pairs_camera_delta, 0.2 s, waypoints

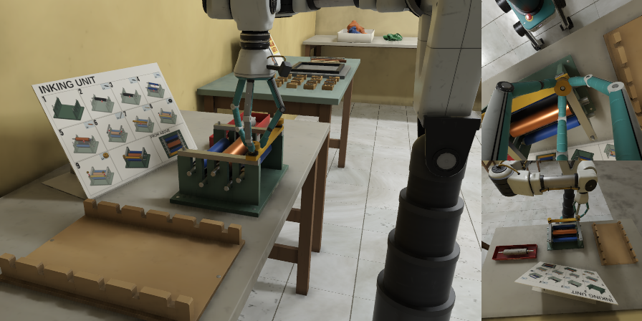R 29 -37 906, 0 93 37, -97 9 -23, 22, tips 0 -16 199, 16 9 199, -15 10 198. Camera 457, 0 -93 -37

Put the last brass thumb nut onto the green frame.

position x=-1 y=+2 z=+0 rotation rx=+0.1 ry=+30.7 rz=+12.1 grip=-14 thumb thumb_x=+1 thumb_y=+16 thumb_z=-5 index index_x=-27 index_y=-14 index_z=-12 middle middle_x=+24 middle_y=-10 middle_z=-9
